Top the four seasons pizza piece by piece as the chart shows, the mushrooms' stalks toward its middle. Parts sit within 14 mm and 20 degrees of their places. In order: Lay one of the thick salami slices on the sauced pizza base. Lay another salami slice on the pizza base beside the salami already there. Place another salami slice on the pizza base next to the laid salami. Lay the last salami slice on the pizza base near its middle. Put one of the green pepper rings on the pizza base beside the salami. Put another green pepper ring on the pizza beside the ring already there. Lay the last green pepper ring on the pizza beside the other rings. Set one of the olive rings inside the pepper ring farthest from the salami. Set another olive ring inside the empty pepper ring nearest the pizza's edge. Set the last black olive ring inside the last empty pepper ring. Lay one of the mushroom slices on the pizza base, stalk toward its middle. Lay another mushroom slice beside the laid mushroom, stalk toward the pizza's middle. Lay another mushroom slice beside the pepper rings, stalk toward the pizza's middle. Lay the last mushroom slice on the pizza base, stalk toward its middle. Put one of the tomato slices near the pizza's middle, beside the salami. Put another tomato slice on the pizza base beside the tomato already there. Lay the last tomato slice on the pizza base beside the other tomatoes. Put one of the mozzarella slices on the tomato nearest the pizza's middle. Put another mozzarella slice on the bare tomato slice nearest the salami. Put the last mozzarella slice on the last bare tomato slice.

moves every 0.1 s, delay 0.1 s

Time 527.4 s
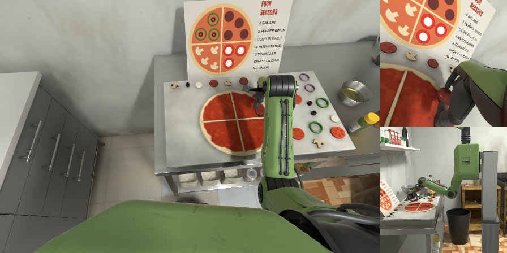C562 R564648361500600500528500596020t517522606i517571608m506544565r490542557e556625268

R493509501500498501500
R496509501500499501500
R498508500500499500500
R500507500
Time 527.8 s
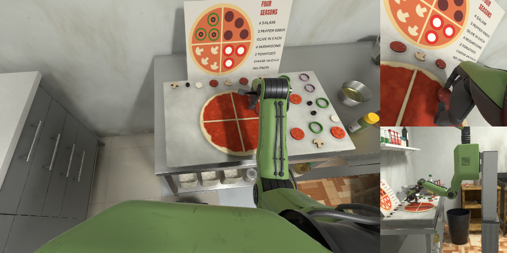C562 R561652361500600500525500597020t517522606i517571608m506544565r490542557e554626267

R500505500
hold
hold
Rt500502499i501496499
